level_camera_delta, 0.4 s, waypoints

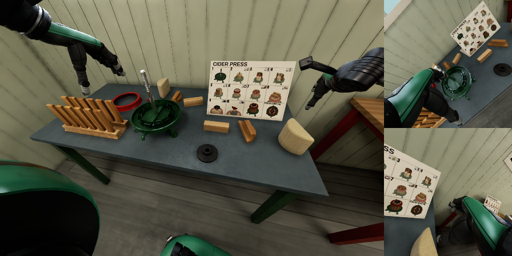R 416 281 409, 9 95 29, 61 -28 74, 74, tips 15 5 125, 21 93 126, 4 95 125, -12 96 122, -28 98 106. L -251 143 350, 0 100 0, -39 0 -92, 96, tips 15 12 123, 21 -106 124, 4 -106 125, -13 -107 122, -28 -104 102. Base. Camera 517, -5 70 71, 100 7 0

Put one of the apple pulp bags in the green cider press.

R501542464496549516507t500494499i500502500m500501500r500499500l500499501
